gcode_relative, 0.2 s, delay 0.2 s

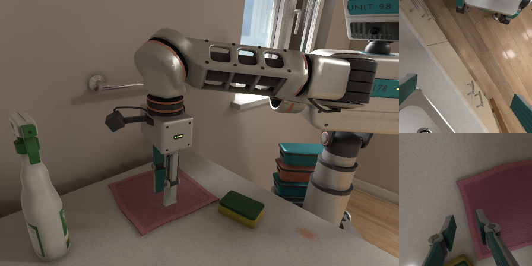R 468 -636 1007, -7 -2 -100, -82 -57 7, 35. L 488 -84 1083, 0 0 -100, 0 100 0, 144. Camera 882 -575 1309, -93 1 -38, -1 100 5

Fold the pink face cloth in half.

T1 G91 G1 X0.4 Y0.6 Z-0.2 A0.1 B0.1 C0.2 S34.7
